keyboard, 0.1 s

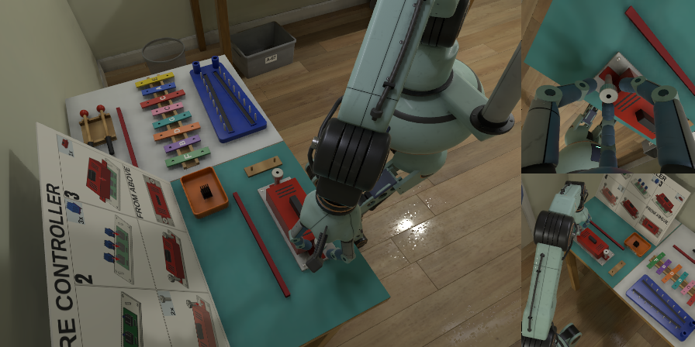R 103 550 248, 0 100 0, -61 0 80, 34, tips 0 -25 146, 22 12 146, -21 12 146. Camera 1420, -1 81 59, 100 1 0

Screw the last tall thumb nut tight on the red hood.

> q11
